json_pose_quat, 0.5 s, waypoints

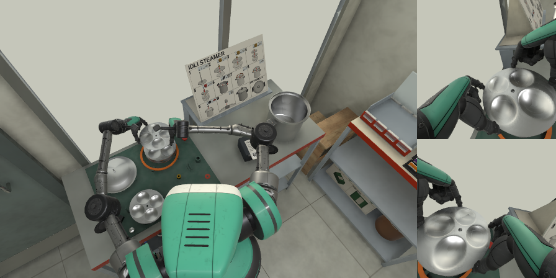R 592 -121 177, 12 23 -97, 91 -41 1, 60, tips 15 -4 124, 15 98 126, 6 43 74, -10 40 66, -22 39 59. L 668 -7 177, -17 -20 -97, -73 69 -2, 61, tips 15 5 125, 15 -99 126, 7 -43 74, -10 -40 66, -21 -39 59. Base. Camera -116 91 1252, 46 -28 -84, -52 -86 0
{"right": {"position": [0.592, -0.121, 0.177], "rotation": [0.064, -0.831, -0.541, -0.113], "gripper": 0.060, "thumb": [0.015, -0.004, 0.124], "index": [0.015, 0.098, 0.126], "middle": [0.006, 0.043, 0.074], "ring": [-0.010, 0.040, 0.066], "little": [-0.022, 0.039, 0.059]}, "left": {"position": [0.668, -0.007, 0.177], "rotation": [0.116, 0.390, -0.911, 0.060], "gripper": 0.061, "thumb": [0.015, 0.005, 0.125], "index": [0.015, -0.099, 0.126], "middle": [0.007, -0.043, 0.074], "ring": [-0.010, -0.040, 0.066], "little": [-0.021, -0.039, 0.059]}, "base": [0.000, 0.000, 0.000]}

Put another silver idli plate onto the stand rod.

{"right": {"position": [0.592, -0.119, 0.172], "rotation": [0.065, -0.832, -0.539, -0.115], "gripper": 0.045, "thumb": [0.024, 0.001, 0.126], "index": [0.016, 0.096, 0.126], "middle": [0.006, 0.044, 0.073], "ring": [-0.010, 0.040, 0.065], "little": [-0.021, 0.040, 0.059]}, "left": {"position": [0.667, -0.010, 0.172], "rotation": [0.117, 0.391, -0.911, 0.062], "gripper": 0.048, "thumb": [0.015, 0.004, 0.125], "index": [0.015, -0.098, 0.126], "middle": [0.007, -0.043, 0.073], "ring": [-0.010, -0.040, 0.065], "little": [-0.021, -0.039, 0.058]}}
